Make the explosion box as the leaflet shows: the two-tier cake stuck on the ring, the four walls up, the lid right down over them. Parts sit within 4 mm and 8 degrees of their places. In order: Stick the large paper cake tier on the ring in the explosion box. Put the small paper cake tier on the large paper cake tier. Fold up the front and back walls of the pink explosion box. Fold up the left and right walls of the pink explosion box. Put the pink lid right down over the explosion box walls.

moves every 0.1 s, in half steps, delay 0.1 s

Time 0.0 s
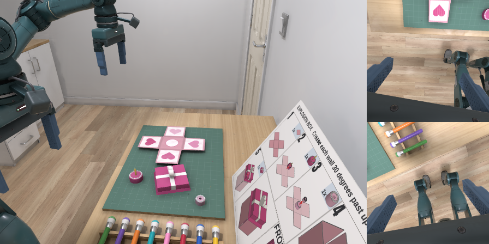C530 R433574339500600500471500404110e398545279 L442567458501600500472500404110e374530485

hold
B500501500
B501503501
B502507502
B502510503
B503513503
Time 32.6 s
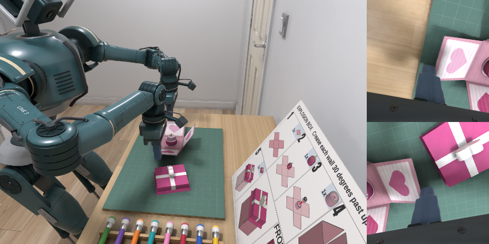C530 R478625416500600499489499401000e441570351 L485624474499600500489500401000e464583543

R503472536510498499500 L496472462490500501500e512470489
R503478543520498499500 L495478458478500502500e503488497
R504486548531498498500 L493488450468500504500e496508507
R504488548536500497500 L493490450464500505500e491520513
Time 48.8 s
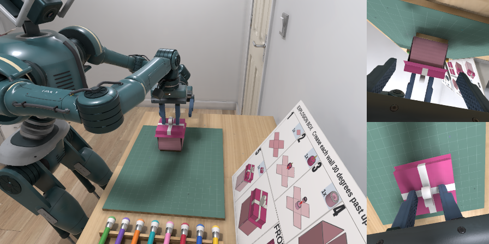C530 R487612443500600500401500510036e455564375 L490615468491542410599500490100e440599568

R499474498
R498448494
R498430476
R496428453
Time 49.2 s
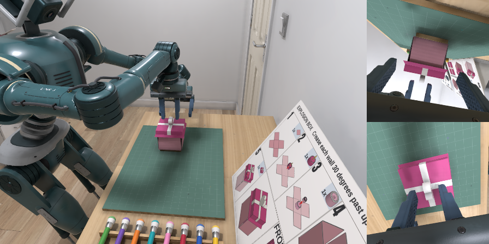C530 R487603441500600500401500510036e454559374 L490615468491542410599500490100e440599568

R495440448e480462462
R494460454e478460464
R497480474e487474481
R499494490e494490491
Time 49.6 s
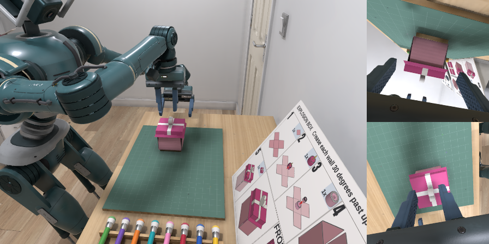C530 R486593431500600500401500510036e450552367 L490615467491542410599500490100e440599568

hold
hold
hold
hold
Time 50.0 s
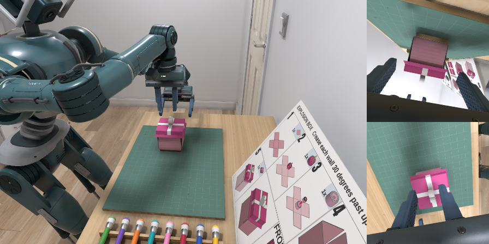C530 R486593431500600500401500510036e450552367 L490615467491542410599500490100e440599568

hold
hold
hold
hold
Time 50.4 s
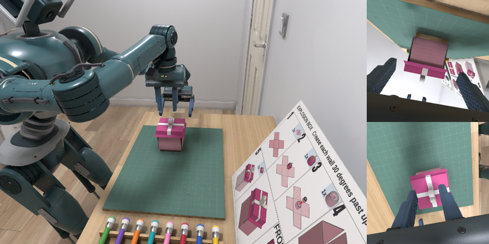C530 R486593431500600500401500510036e450552367 L490615468491542410599500490100e440599568

done
